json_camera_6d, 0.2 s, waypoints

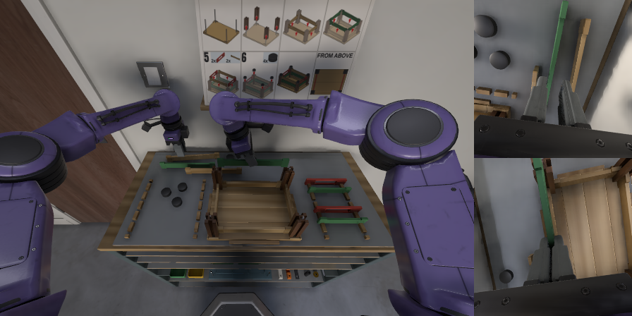R 52 10 571, 37 64 67, -1 72 -69, 7. L -223 -27 690, 0 69 73, 1 -73 69, 20. Base. Camera 592, 0 -69 -72
{"right": {"position": [0.052, 0.010, 0.571], "rotation": [0.927, -0.255, -0.274, -0.006, 0.723, -0.691], "gripper": 0.007}, "left": {"position": [-0.223, -0.027, 0.690], "rotation": [-1.000, -0.001, 0.007, 0.005, -0.725, 0.689], "gripper": 0.020}, "base": [0.000, 0.000, 0.000]}

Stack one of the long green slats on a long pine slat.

{"right": {"position": [0.052, 0.017, 0.578], "rotation": [0.928, -0.254, -0.274, -0.006, 0.723, -0.691], "gripper": 0.000}, "left": {"position": [-0.223, -0.027, 0.690], "rotation": [-1.000, 0.000, 0.005, 0.004, -0.726, 0.688], "gripper": 0.020}, "base": [0.000, 0.000, 0.000]}
